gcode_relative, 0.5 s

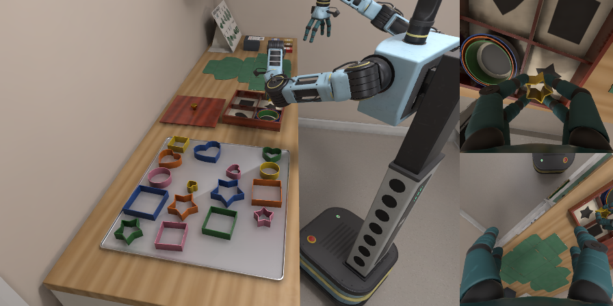R 541 -181 1161, 0 0 -100, 0 100 0, 112, tips 19 -66 131, 19 66 131, -19 66 131, -19 -66 131. L 542 103 942, -1 0 -100, 80 -60 -1, 20, tips 19 18 130, 19 -19 130, -19 -16 130, -19 17 130. Base. Camera -300 1040 1589, 61 -49 -63, -63 -77 0

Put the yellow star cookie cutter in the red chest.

T2 G91 G1 X6.6 Y-14.2 Z-5.5 A0.0 B0.0 C0.0 S5.3
T2 M100 (thumb) 0.1 3.5 0.6
T2 M100 (index) 1.0 -3.9 0.9
T2 M100 (middle) 1.0 -3.8 0.9
T2 M100 (ring) 1.0 4.6 1.8
